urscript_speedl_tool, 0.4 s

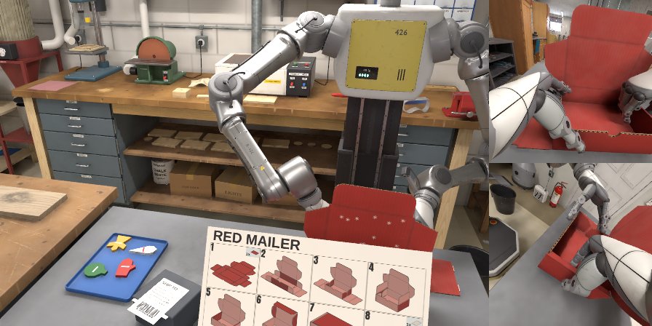R 218 689 913, -10 99 2, 96 10 -25, 10, tips 15 31 134, 17 66 134, 7 48 74, -11 45 65. L 388 662 885, -71 69 -13, -4 15 99, 104, tips 9 10 133, 25 -111 135, 7 -116 135, -11 -110 132. Base. Camera 1568, 0 43 90, 100 1 0

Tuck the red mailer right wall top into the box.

speedl(in_tool([0.000, 0.000, 0.000, 0.00, 0.00, 0.00]), a=5) # right
rq_move(255) # right
set_thumb([0.002, 0.003, 0.000]) # right
set_index([0.000, -0.003, 0.000]) # right
set_middle([0.000, 0.000, 0.000]) # right
set_ring([0.000, 0.001, -0.003]) # right
speedl(in_tool([0.000, 0.000, 0.000, 0.00, 0.00, 0.00]), a=5) # left
rq_move(0) # left
set_thumb([0.000, 0.000, 0.000]) # left
set_index([0.000, 0.000, 0.000]) # left
set_middle([0.000, 0.006, 0.002]) # left
set_ring([0.000, -0.003, 0.000]) # left
set_base([0.000, 0.000, 0.000])
